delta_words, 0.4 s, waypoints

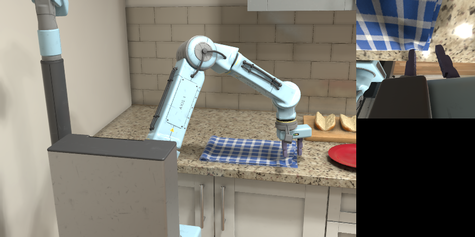R 338 584 1359, 6 100 0, 100 -6 6, 37. Base. Camera 1541, -1 32 95, 100 3 0

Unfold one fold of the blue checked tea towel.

R right 34 away 145 cw 19 B500500500
